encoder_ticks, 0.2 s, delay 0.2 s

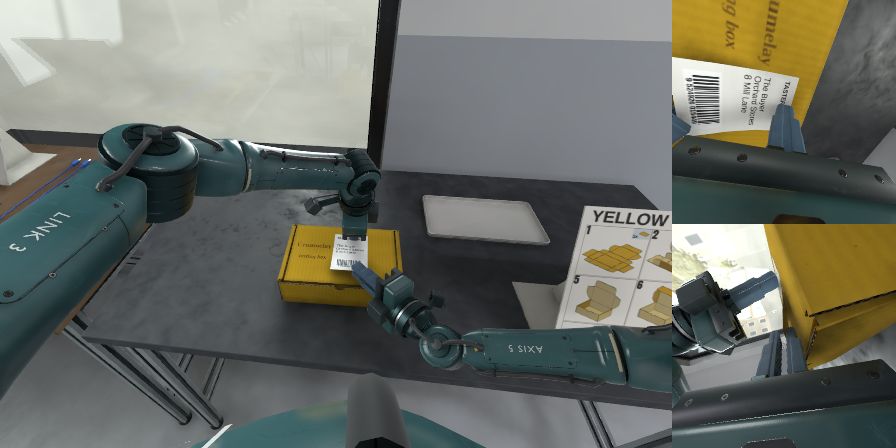R joints 57 35 -108 100 -60 -41 37, 491 0 93, 74 66 -12, -11 -6 -99, 8. L joints 88 4 -113 59 86 -61 -29, 596 16 91, 26 1 -96, 96 2 26, 0. Torso joints 441. Base. Head 6 43. Camera 111 8 574, 73 7 -68, 10 -100 0
2702,2441,821,3182,1361,1581,2468,8,3046,2089,760,2720,3028,1355,1721,0,441,0,0,2048,2113,2537

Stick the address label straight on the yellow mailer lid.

2694,2481,782,3296,1426,1530,2355,0,3042,2086,760,2714,3028,1357,1718,0,442,0,0,2048,2112,2538
